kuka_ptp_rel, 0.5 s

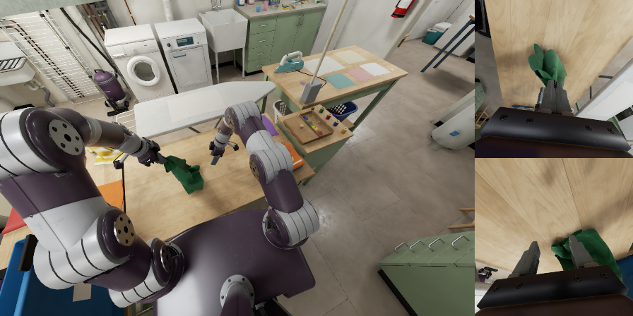R joints -8 59 10 79 41 38 -105, 524 -35 896, -2 40 -92, -98 17 10, 58. L joints 7 15 15 110 26 35 -105, 451 179 1082, 17 -24 -96, 96 24 11, 3. Torso joints 783. Base. Camera 11 -20 1646, 53 -16 -83, -29 -96 0

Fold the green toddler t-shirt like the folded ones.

R: PTP_REL {A1 -0.45, A2 2.04, A3 -0.16, A4 -3.76, A5 -1.21, A6 2.89, A7 -9.67}
R: GRIP(63.3)
L: PTP_REL {A1 0.01, A2 -0.05, A3 0.01, A4 0.05, A5 0.02, A6 -0.01, A7 -0.04}
L: GRIP(2.1)
